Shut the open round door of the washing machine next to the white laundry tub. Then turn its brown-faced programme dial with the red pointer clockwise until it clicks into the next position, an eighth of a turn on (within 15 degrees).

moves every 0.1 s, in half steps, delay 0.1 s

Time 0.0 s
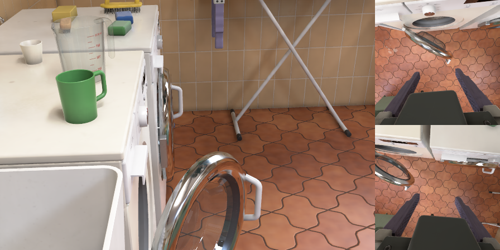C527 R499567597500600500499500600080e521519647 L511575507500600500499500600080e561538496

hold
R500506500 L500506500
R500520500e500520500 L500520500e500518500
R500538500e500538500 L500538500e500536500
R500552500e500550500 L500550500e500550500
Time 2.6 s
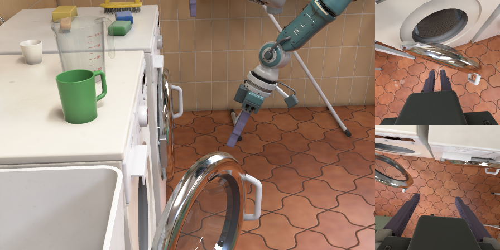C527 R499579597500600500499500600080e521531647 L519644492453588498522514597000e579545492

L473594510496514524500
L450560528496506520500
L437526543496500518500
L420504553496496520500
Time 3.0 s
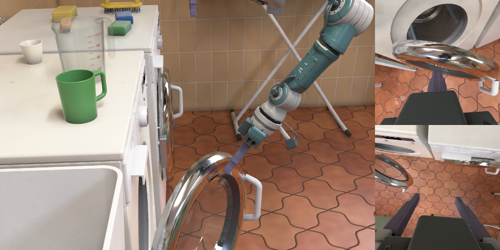C527 R499579597500600500499500600080e521531647 L512656497441581499526519595000e581564498

L409500560496496524500
L404498554496496526500
L410498546496498526500
L415498535496498524500
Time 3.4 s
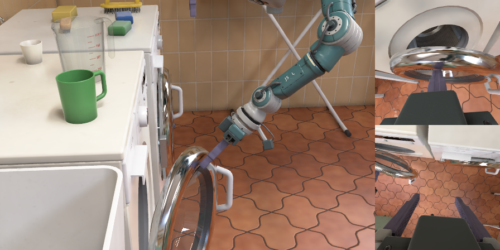C527 R499579597500600500499500600080e521531647 L497656506431572497521524595000e578576507

L420498529496498522500
L431498520496496518500
L441500515497498516500
L451500512499498514500
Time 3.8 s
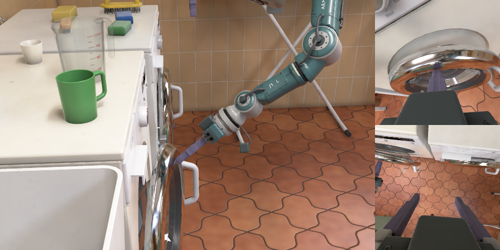C527 R499579597500600500499500600080e521531647 L481656511421561494515530594000e572585519

L461500509499498510500
L476500506499498506500
hold
hold
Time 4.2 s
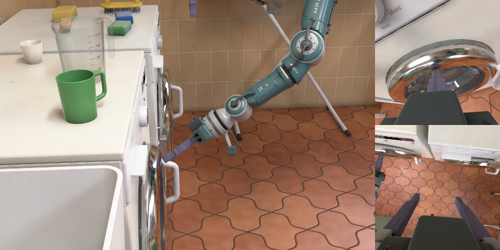C527 R499579597500600500499500600080e521531647 L476656513418556493513531594000e567587524

hold
hold
L510486497501502506540
L521470492499502514540
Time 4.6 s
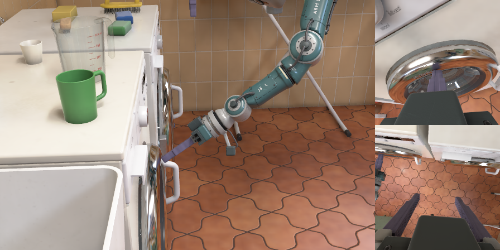C527 R499579597500600500499500600080e521531647 L476655513417556493513531594000e568587524

L529440486500502526540
L526414478499502536540
L514394473500502542540
L501386470498502544540
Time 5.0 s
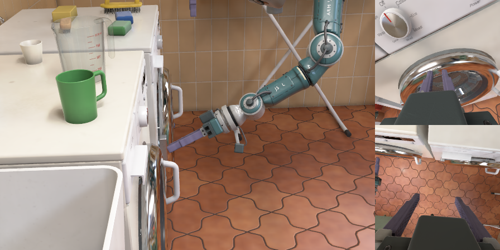C527 R499579597500600500499500600080e521531647 L481639508407535494507533594033e581588523

L486386471498504544540
L474394474500504544533
L466418479501502536500
L465446487500500526500
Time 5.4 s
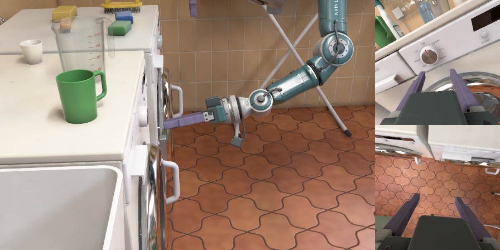C527 R499579597500600500499500600080e521531647 L476621504401511496500535594069e582588524

L475472494499500514500
hold
L500498498500500502500
hold
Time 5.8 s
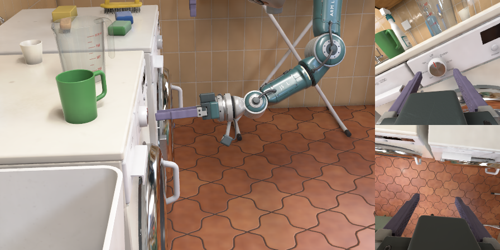C527 R499579597500600500499500600080e521531647 L474619503400507496499535594070e579589524

hold
hold
L482502500500500500492
L466502501
L454502500
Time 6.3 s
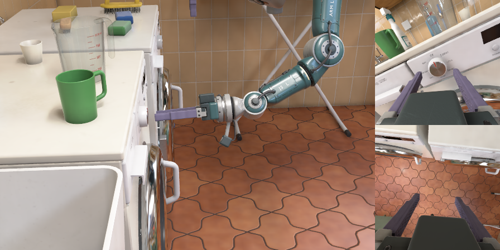C527 R499579597500600500499500600080e521531647 L471619503400506496499535594065e576589525

L458502500
L472502498
hold
hold
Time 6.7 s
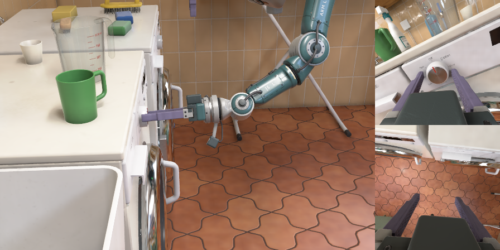C527 R499579597500600500499500600080e521531647 L465619503400506496499535594062e569588525

L502502500500500500478
hold
hold
hold
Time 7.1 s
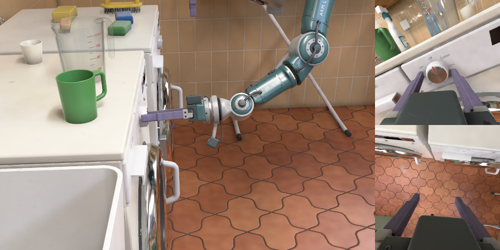C527 R499579597500600500499500600080e521531647 L465619503400506496499535594059e569588525

hold
hold
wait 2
L500500500498500500500
L500500500488500499500
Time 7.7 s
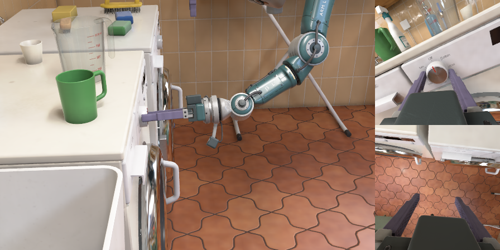C527 R499579597500600500499500600080e521531647 L465619503400506496499535594050e569588525

L500500500476500498500
L500500500464500499500
L500500500458500500500
L500500500456500500500
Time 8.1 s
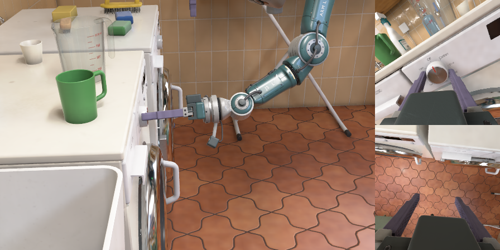C527 R499579597500600500499500600080e521531647 L465619503400506495499553585050e569588526

L500500500456500500500
L500500500456500500500
L500500500456500500500
L500502500458500500500
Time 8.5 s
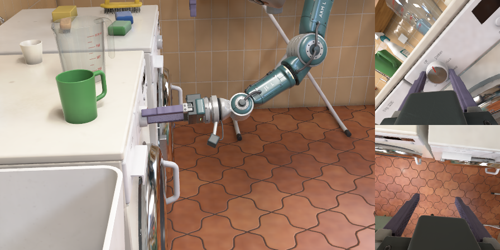C527 R499579597500600500499500600080e521531647 L465619503400504494499575566050e568589528

L500502502458500500500
L500502502462500499500
L500502502468500499500
hold
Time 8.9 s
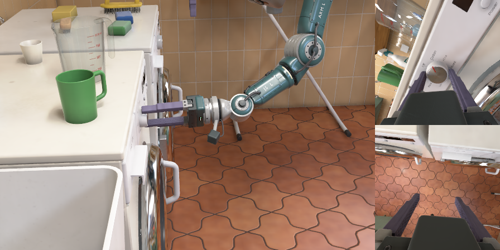C527 R499579597500600500499500600080e521531647 L465619503400503493499588547050e568589530

L500502502492500499500
hold
hold
L500502502502500500514
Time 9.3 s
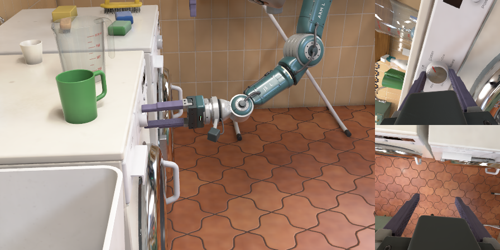C527 R499579597500600500499500600080e521531647 L465619503400503492499591541050e567589530

L500502502502500500512
hold
L500500500500500500500
L502498498500500500518
L518498500
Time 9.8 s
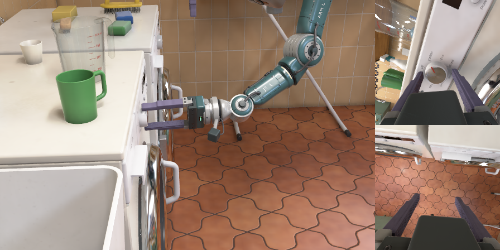C527 R499579597500600500499500600080e521531647 L465619503400503492499591542062e567589530

L543498504
L575498506
L597498506
L591498506
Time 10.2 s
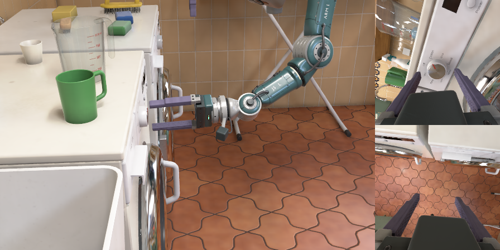C527 R499579597500600500499500600080e521531647 L475619504400503493500591542080e581592531

L569498504
L536496503
hold
L502498500
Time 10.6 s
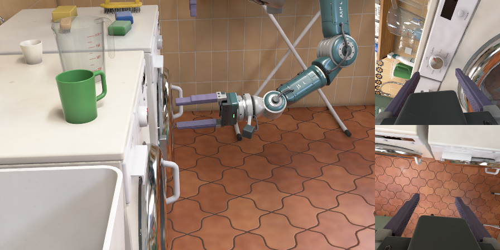C527 R499579597500600500499500600080e521531647 L486619505400503493500591542080e590591532

hold
hold
hold
hold
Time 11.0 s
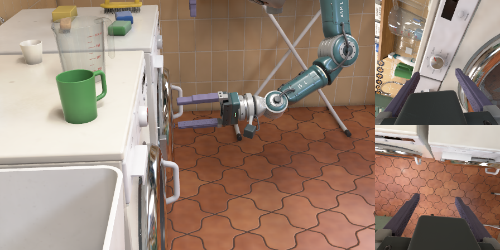C527 R499579597500600500499500600080e521531647 L487619504400503493500591542080e590591532

hold
hold
hold
hold
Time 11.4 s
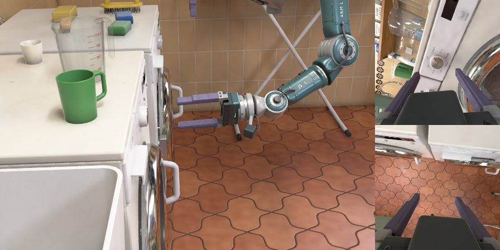C527 R499579597500600500499500600080e521531647 L487619504400503493500591542080e590591532

done
